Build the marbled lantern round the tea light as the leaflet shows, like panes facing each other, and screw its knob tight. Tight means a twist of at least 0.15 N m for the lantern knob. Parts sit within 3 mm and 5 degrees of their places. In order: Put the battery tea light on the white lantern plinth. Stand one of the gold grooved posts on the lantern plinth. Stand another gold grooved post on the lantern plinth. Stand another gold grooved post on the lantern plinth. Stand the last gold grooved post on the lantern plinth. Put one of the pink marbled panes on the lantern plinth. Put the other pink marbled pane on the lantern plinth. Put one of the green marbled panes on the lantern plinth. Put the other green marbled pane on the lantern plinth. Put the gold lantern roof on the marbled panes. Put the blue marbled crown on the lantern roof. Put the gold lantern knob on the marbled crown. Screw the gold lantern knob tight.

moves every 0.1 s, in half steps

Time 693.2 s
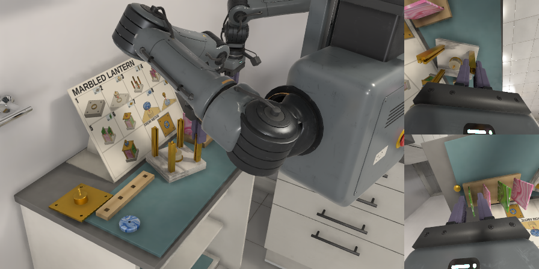C533 R536672589500600501451501413028e604582572 L510680522499600505560505420016e476578462

hold
hold
L500504507493500500500
L502506513488500500500
L504508509493500500500
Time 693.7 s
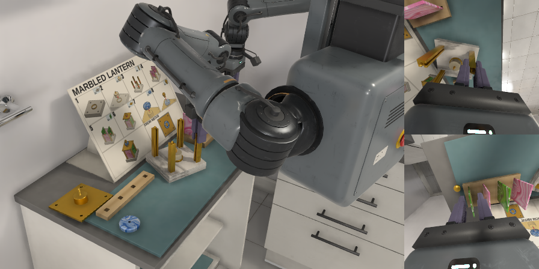C533 R536672589500600501451501413028e604582572 L510681523498600499560500420016e479579465

L502508504
hold
hold
L502508501500500500519
hold
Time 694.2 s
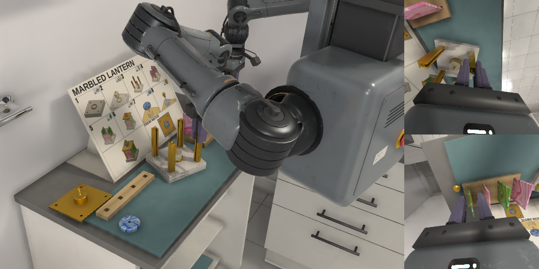C533 R536672589500600501451501413028e604582572 L510681523498600498560500420016e480579466

hold
L503508499503500499500
hold
hold
hold
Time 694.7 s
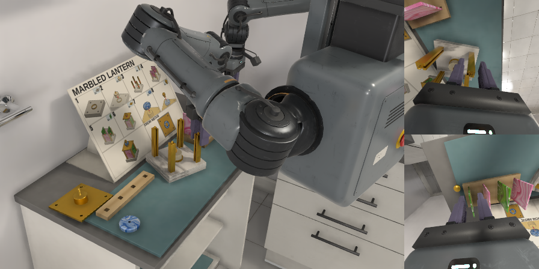C533 R536672589500600501451501413028e604582572 L511682523498600499560500420035e480580466

hold
R483502486 L500472500
R463506467 L498446496
R446510453 L476446477500492500500
R441514443 L458460457500486500526
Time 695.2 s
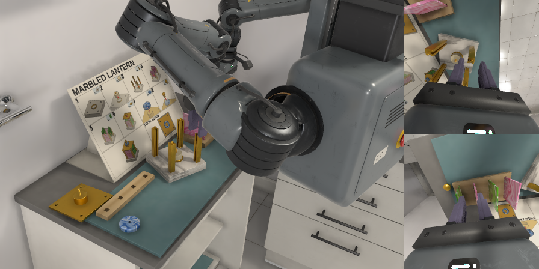C533 R527674581500600501451501413028e598583571 L508672520498600500563501423035e477574462

R436512438e439502481 L439476442500480500500
R436510438e437482473 L429490434501478498500
R435508440e436486470 L426498432501476498500
R438508444e440502472 L429500431500476500500
R449508452e451508477 L430502432500476500500
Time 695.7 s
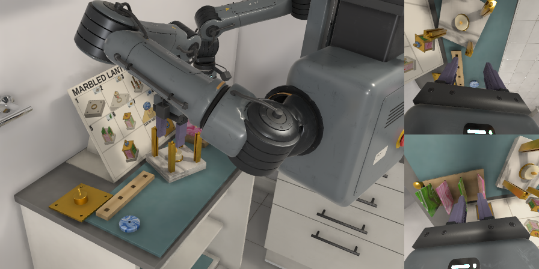C533 R510677564501600501451501413028e581582564 L488670502499600500578501438061e462572442

R463508465 L430502432500476500500
R480506479 L426504432500476500500
L426508432500476500500e472504417
L427510430501478498500e478504418
L427508430501478498500
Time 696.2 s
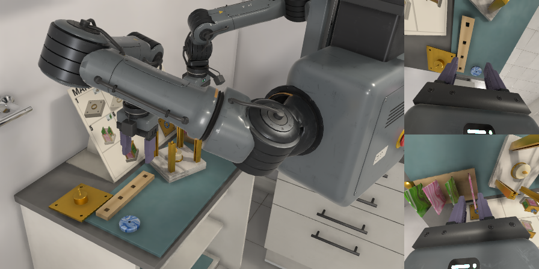C533 R506677561500600501451501413028e576583561 L468672483500600501590501457061e453574418

L427508430500476500500
L430510432498476499500
L439508442500480500500
L451504456500486500500
L475502476500492500500
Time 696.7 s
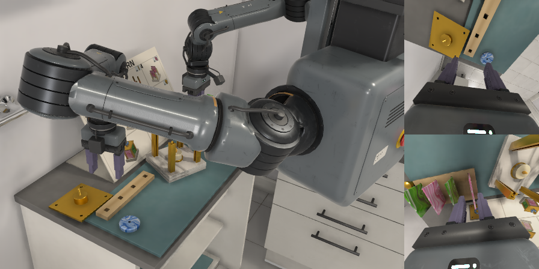C533 R506678561500600501451501413028e576583561 L452673467500600501597500475061e450578399

hold
hold
L500500500
R499502502
R501518503
R501536503500498500500
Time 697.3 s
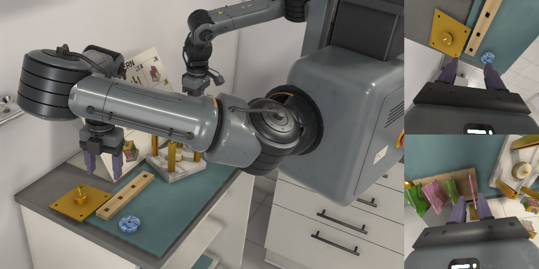C533 R506679561500600501451501413028e575584561 L451673467500600501597500475061e450578398

R500540500
R500534500
R499522502
R500514500
hold
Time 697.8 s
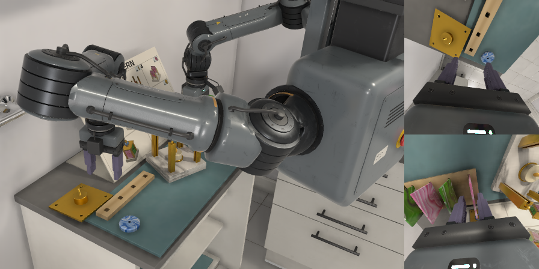C533 R506687561500600501452501412028e574589561 L451673467500600501597500475061e450578398

hold
R500500500500500500472
hold
hold
hold
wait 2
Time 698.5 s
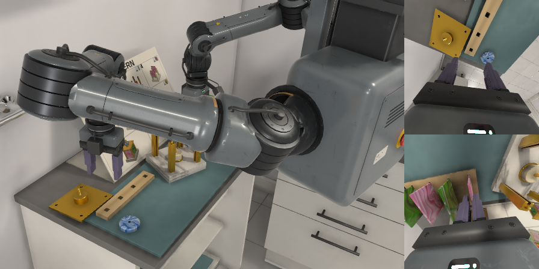C533 R506687561500600501452501412004e574589561 L451673467500600501597500475061e450578398

hold
hold
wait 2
R501470498
R499440497
R495414497500496500500e507446492
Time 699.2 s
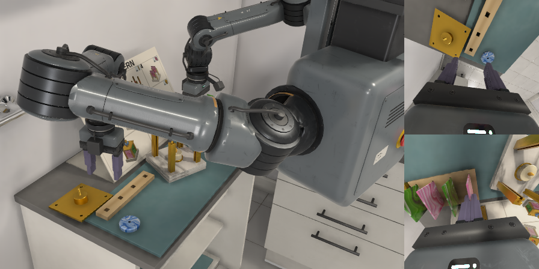C533 R506681561500600501452501412003e575586561 L451673467500600501597500475061e450578398

R491400492500486500500e502424480
R480396482500472500500e491420467
R471406470498458499500e482432460
R465430457501444498500
R459456451501436498500
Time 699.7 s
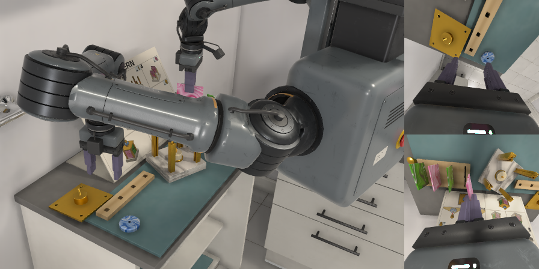C533 R500655554500600501483501402003e572567553 L451673467500600501597500475061e450579398

R458476448500434500500
R457482450499434502500
R458488448500434500500
R459496447500436500500
R468508456500448500500
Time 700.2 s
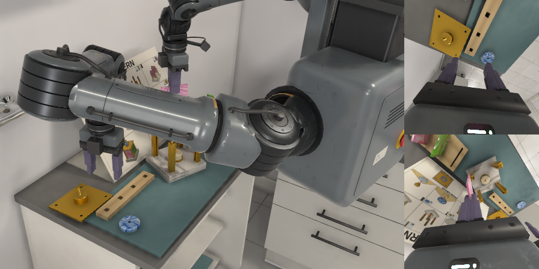C533 R488651539500600501545501411003e562563540 L451673467500600501597500475061e450579398

R478516469500464500500
R489516482499482502500
R497512494
hold
R501502498500500500500
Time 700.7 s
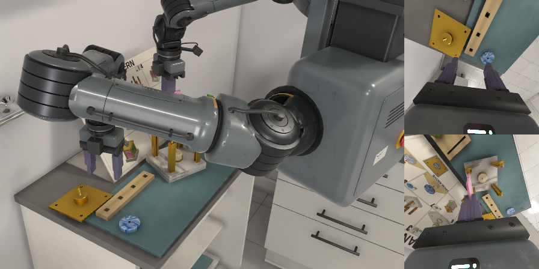C533 R485654535499600500559501419003e559565538 L451673467500600501597500475061e450579398

hold
R500500500
hold
R502502501
R502504501501500498500
R502504501
R500506500
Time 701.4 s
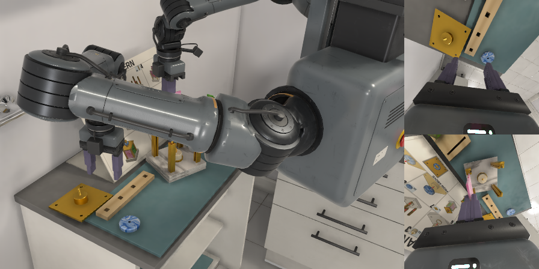C533 R485655535500600501559501420003e558565538 L451673467500600501597500475061e450579398

R499512502
R499516502
R500510500
hold
hold
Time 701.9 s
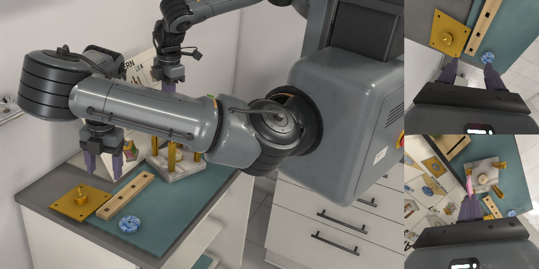C533 R485658535500600501559501420003e558566538 L451673467500600501597500475061e450579398

R498522499
R498548499
R499568502
R497574505
R498568503
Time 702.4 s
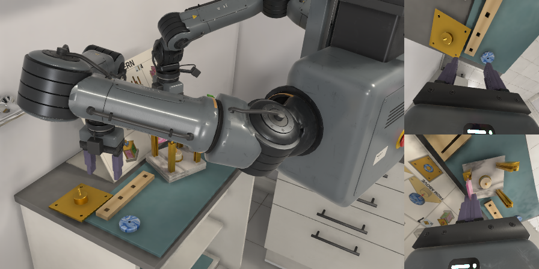C533 R485673535500600500559500420003e555575540 L451673467500600501597500475061e450579398

R499554502e492526502
R499540502
R499528502
R499514502
hold
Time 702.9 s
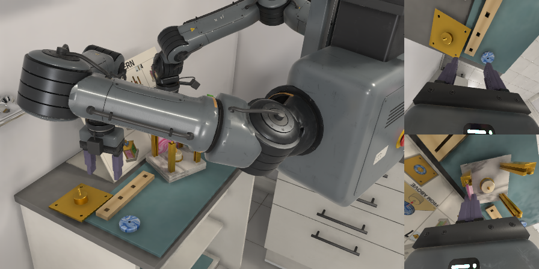C533 R485681535500600500559500420003e553580540 L451674467500600501597500475061e450578398

hold
R499502502502500501525
hold
hold
hold
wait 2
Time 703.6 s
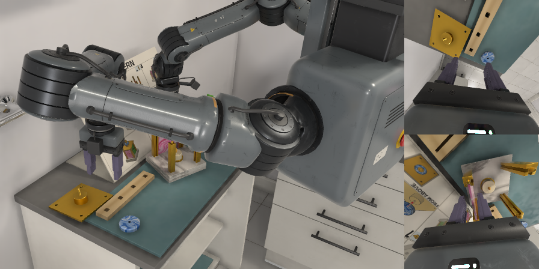C533 R485682536500600501559501420028e553580540 L451673467500600501597500475061e450578398

hold
hold
R500470500
R502440504500504500500
R518436529500518500500
R537450551500534500500
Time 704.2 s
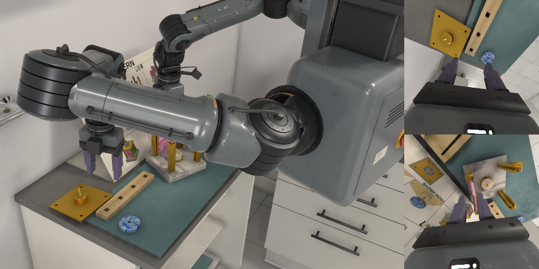C533 R486672538500600501554501416028e557575542 L451673467500600501597500475061e450578398

R551474571500546500500e553484549
R558500584500552500500e555498552
R558516584500554500500
R556524579500556500500
R556524579500556500500
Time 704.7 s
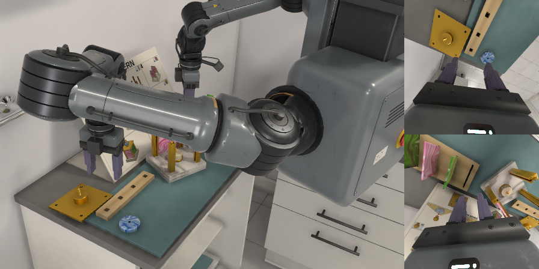C533 R502671560499600501508501400028e572576556 L451673467500600501597500475061e450578398

R557520581498554499500
R559518582500554500500e550514533
R557520581500554500500
R549516567500544500500
R538512550500534500500
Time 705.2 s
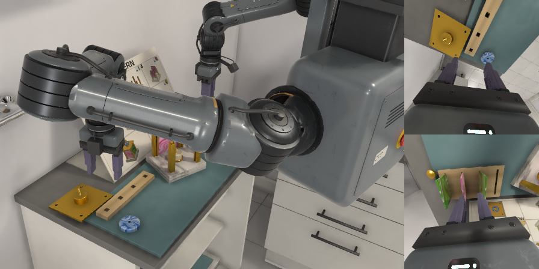C533 R517677581500600501459500409028e585581566 L451674467500600501597500475061e450578398

R519506527501518498500
R505502507
R498500499500500500500
hold
R501502503
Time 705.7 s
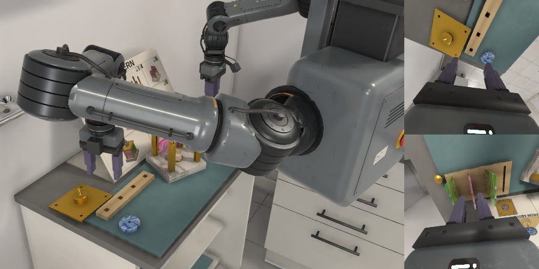C533 R520677585501600501451501413028e587582567 L451673467500600501597500475061e450578398

R497518505
R496536507
R498542503
R500536500
R498522499
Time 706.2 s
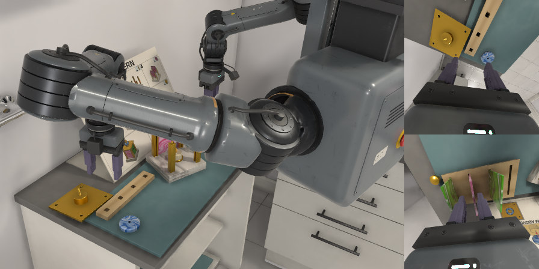C533 R520686586501600501451501413028e585587567 L451673467500600501597500475061e450578398

R498512499
R498504499
hold
R500500500500498500472
hold
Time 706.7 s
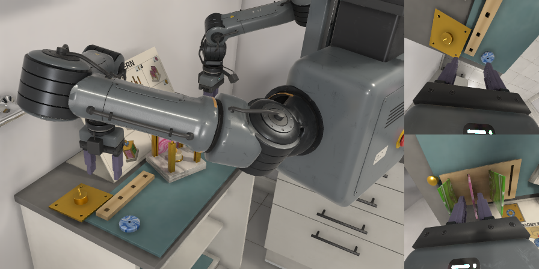C533 R519687586501600501452501412028e585588567 L451673467500600501597500475061e450578398

hold
hold
hold
hold
hold
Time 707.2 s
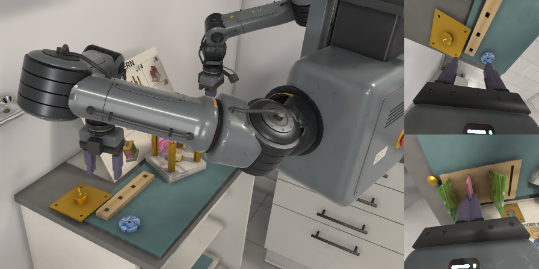C533 R519687586501600501452501412003e585588567 L451673467500600501597500475061e450578398

hold
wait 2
R498472499e504478498
R498440496e507458495
R494414490500496500500
R491404479500490500500
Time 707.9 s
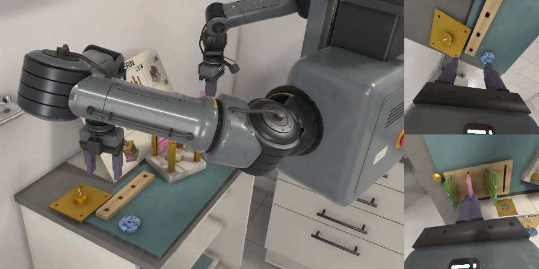C533 R519676585500600501453501412003e586581566 L451673467500600501597500475061e450578398

R485406462498480499500
R479418444498472499500
R477434424500464500500
R478448414501460498500e487454474
R475460407500456500500e478450466
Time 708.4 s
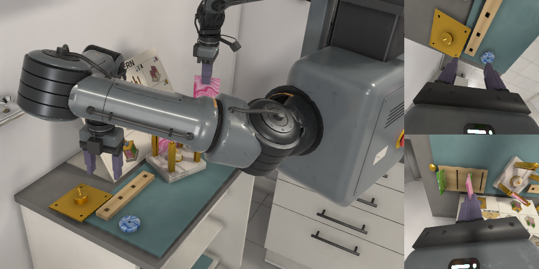C533 R513655568500600501480501402003e585567561 L451673467500600501597500475061e450578398

R470468407498454499500e474452462
R471478402498454499500e471464462
R472484396500452500500
R472486396500452500500
R471486398500452500500
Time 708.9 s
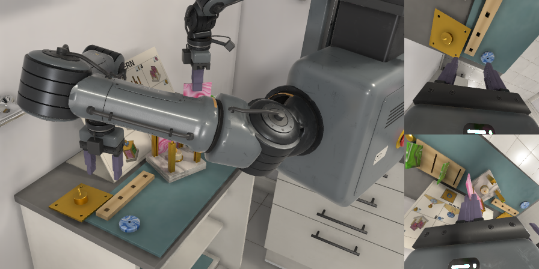C533 R505648540500600501526501403003e576558550 L451674467500600501597500475061e450578398

R471494398498452499500
R472506403498456499500e458490457
R478522425499466502500
R486532453499478502500
R494528478500490500500
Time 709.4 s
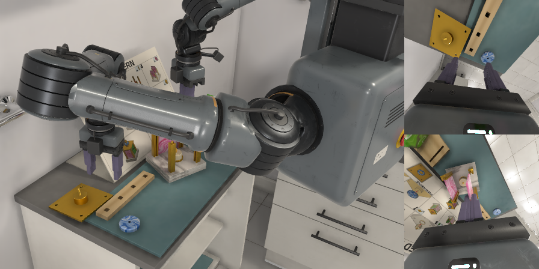C533 R499652517500600501558501419003e566558541 L451673467500600501597500475061e450578398

R499516495
R500508500
hold
hold
hold
R503502499
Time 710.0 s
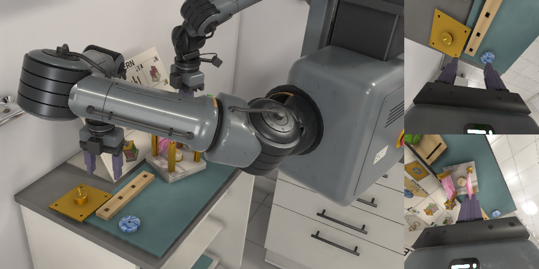C533 R499654516500600501559501419003e565559541 L451673467500600501597500475061e450578398

R504504498499500502500
R503506499
R500506500
R500510500
R500514500
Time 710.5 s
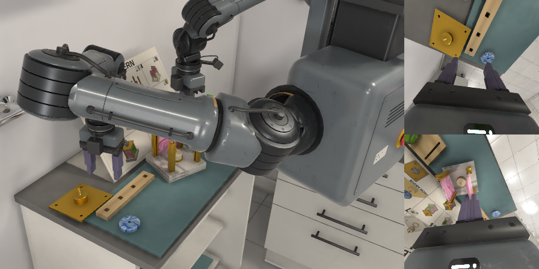C533 R499656516499600501559501419003e565560542 L451673467500600501597500475061e450578398

R500510500
hold
R500500500
hold
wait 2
R500524500
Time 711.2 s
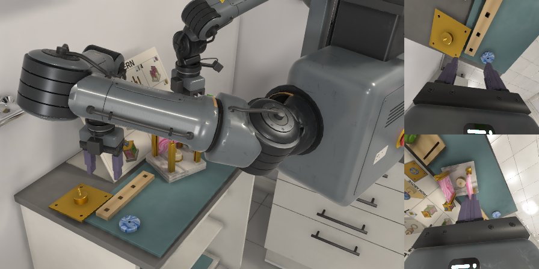C533 R499658516499600501559501419003e565561542 L451673467500600501597500475061e450578398

R498552499
R497570498e479536500
R496574500
R498568499
R500558496
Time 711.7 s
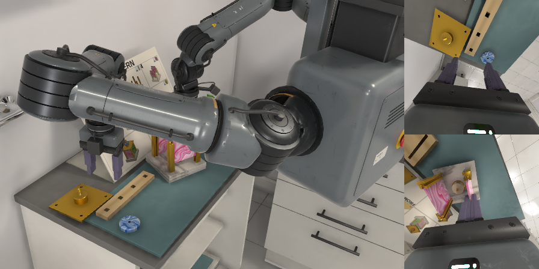C533 R499677516499600501559501419003e560571543 L451673467500600501597500475061e450579398

R501540498
R501524498
R500510500
hold
R498502499
hold
R498502499500500500525
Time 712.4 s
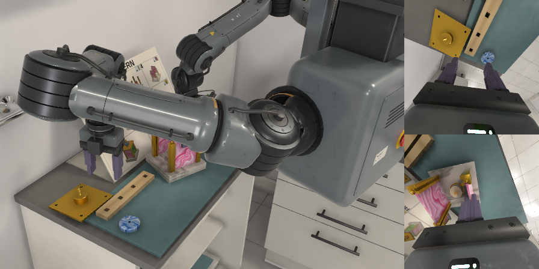C533 R499681516500600501559501419003e558575543 L451674467500600501597500475061e450579398

hold
hold
hold
hold
hold
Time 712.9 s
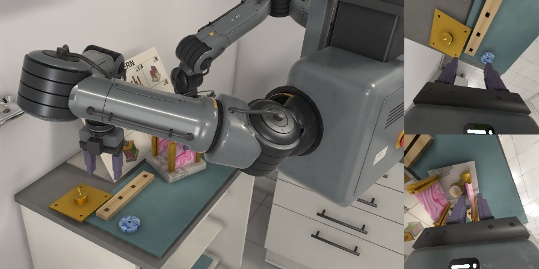C533 R499682516500600501559501419028e558575543 L451673467500600501597500475061e450579398

hold
hold
hold
R502470501
R502442504500496500500e519456499
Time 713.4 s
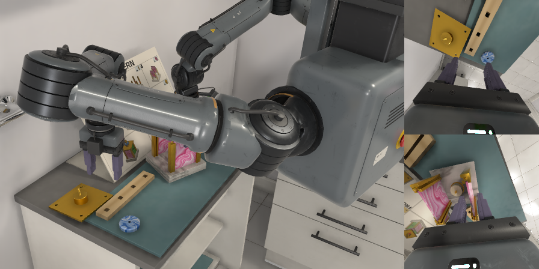C533 R499677516499600501560501420028e559574543 L451673467500600501597500475061e450579398

R502438520500480500500
R506452538500462500500
R512474551500448500500
R515492559500440500500
R515502562500438500500
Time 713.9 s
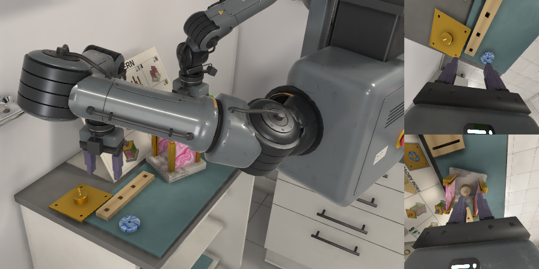C533 R502669528499600501588501453028e566564545 L451674467500600501597500475061e450578398

R514504564500440500500
R513508565500438500500e520504521
R512510564500438500500e520520530
R514512564500438500500e522524531
R515512562500438500500e522520526
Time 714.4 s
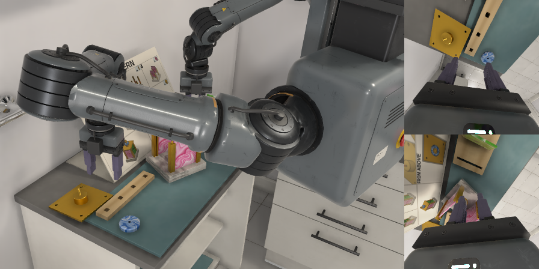C533 R505671546499600499599501511028e572566552 L451674467500600501597500475061e450578398

R515514562500438500500e521524528
R517512563502438501500e523528529
R518512561502438501500e524526527
R519512559500438500500e520520521
R517512558500438500500e517522519
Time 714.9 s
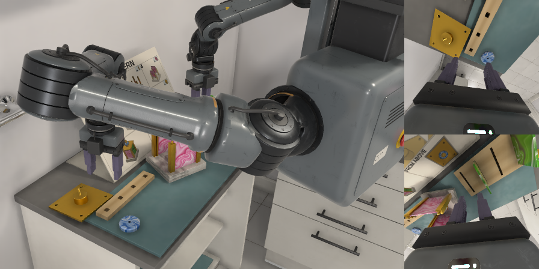C533 R510675563499600499576502565028e578572559 L451673467500600501597500475061e450578398

R516514557502440501500e515526518
R513512546500450500500e514522515
R510510535500462500500e507520511
R504506521502478501500e503512506
hold
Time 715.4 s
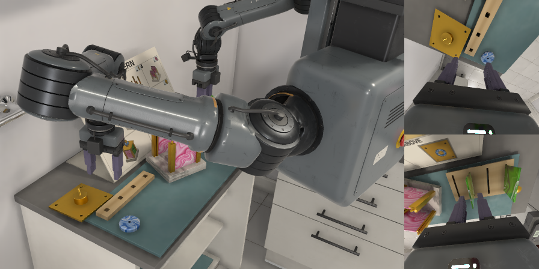C533 R513677572499600499549501587028e581578563 L451673467500600501597500475061e450578398

hold
R500498500500500500500
hold
R500504500
R501522503
R500538504
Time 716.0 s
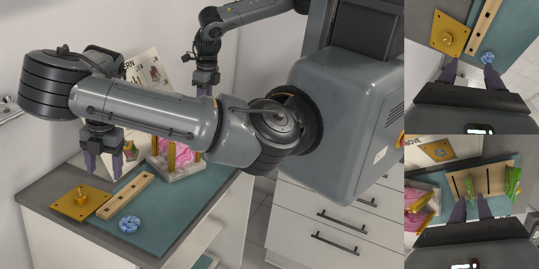C533 R513679573499600499549501587028e581579563 L451673467500600501597500475061e450578398

R498542503
R497536501
R499526502
R499514502
hold
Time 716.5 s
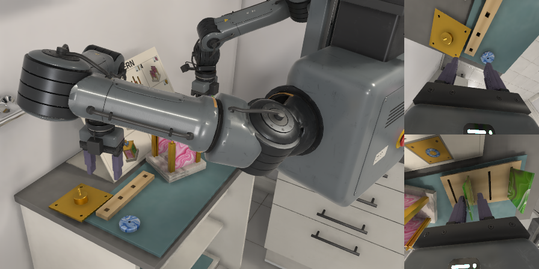C533 R513687573499600499549501587028e579584563 L451673467500600501597500475061e450578398

hold
R500500500500500500472
hold
hold
hold
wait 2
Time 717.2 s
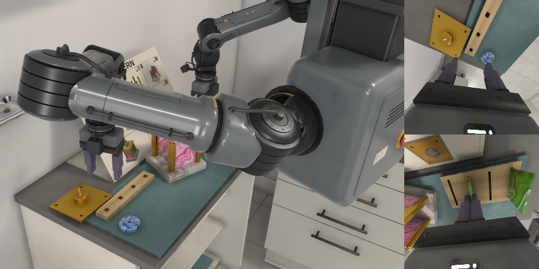C533 R513688573499600499549501587004e579584563 L451673467500600501597500475061e450578398

hold
hold
R499472502
R497444498500502500500
R490424478500508500500
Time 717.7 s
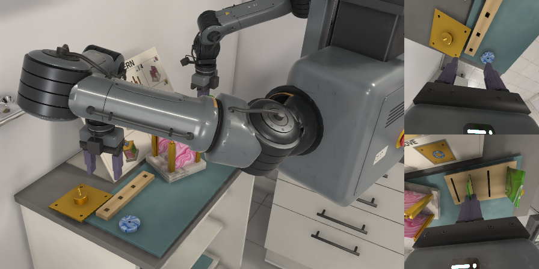C533 R512679573499600499550501586003e580581563 L451673467500600501597500475061e450578398

R487420451500514500500
R483424430500520500500
R484434419499524497500
R483444414499526497500e483466477
R478450414500526500500e479464472
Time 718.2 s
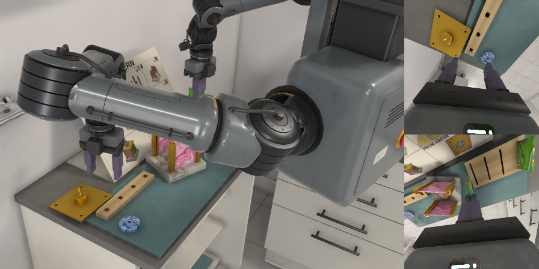C533 R507661552499600500567501574003e579570559 L451674467500600501597500475061e450578398

R475450412500526500500e474460464
R475454412498526499500e471458458
R477474427500520500500e474468462
R485496450500514500500e479486476
R493508473498508499500
